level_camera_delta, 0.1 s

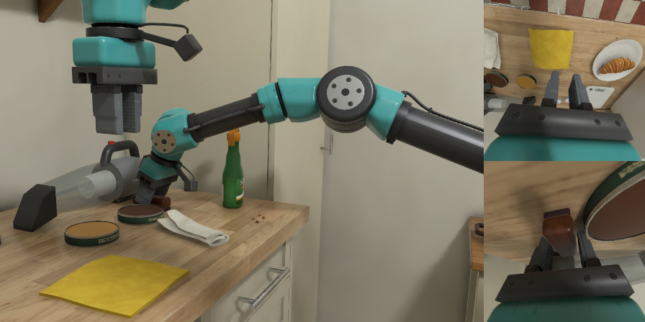R -216 273 1070, -37 91 18, -44 0 -90, 43. L -157 53 585, 0 100 0, -50 0 -87, 20. Camera 301, 0 17 99, 100 -1 0

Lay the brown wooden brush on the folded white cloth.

R500500500500500500463 L500500500
